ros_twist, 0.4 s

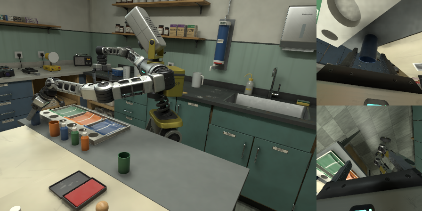R 332 -289 162, -3 8 -100, -91 -41 -1, 109. L 694 45 51, 56 -13 -82, 22 97 -1, 66. Base. Camera 380 1145 466, -30 -90 -31, -95 29 7

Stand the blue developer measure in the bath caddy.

right_twist: {linear: {x: -0.006, y: -0.003, z: 0.000}, angular: {x: 0.00, y: 0.00, z: -0.01}}
right_gripper: {position: 0.109}
left_twist: {linear: {x: 0.005, y: -0.002, z: -0.017}, angular: {x: 0.02, y: -0.01, z: 0.00}}
left_gripper: {position: 0.066}
cmd_vel: {linear: {x: 0.000, y: 0.000}, angular: {z: 0.000}}
